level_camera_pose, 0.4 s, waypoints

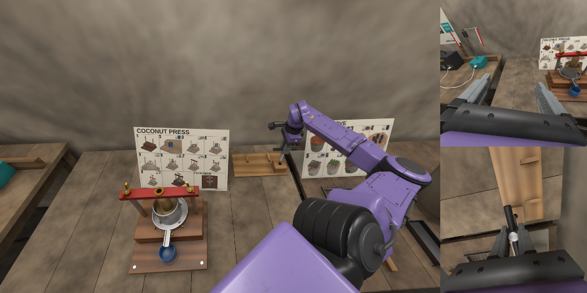R 298 609 541, 0 100 0, -5 0 100, 21. L -520 379 -112, -19 32 93, 95 29 9, 94. Base. Head -38 47. Camera 776, 0 74 68, 100 0 0
R575652385500600500495500600021 L370595222481532593595529509094 B500500500 E500500

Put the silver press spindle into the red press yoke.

R546633368500600500495500600000 E501500
